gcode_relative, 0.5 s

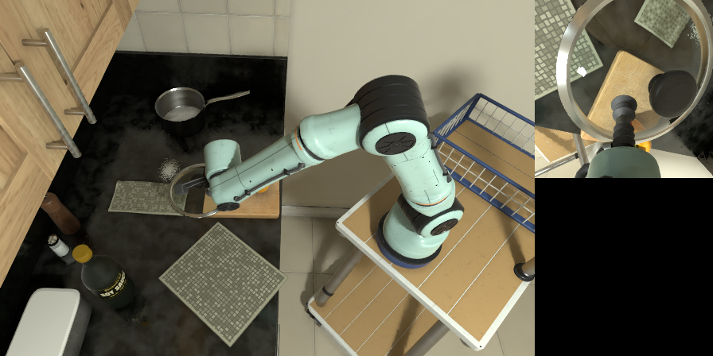R 614 -483 192, 6 -33 -94, -1 -94 33, 0. Camera 871 20 1010, -40 -43 -81, -74 67 1

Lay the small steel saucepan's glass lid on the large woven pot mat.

G91 G1 X49.9 Y106.6 Z-12.5
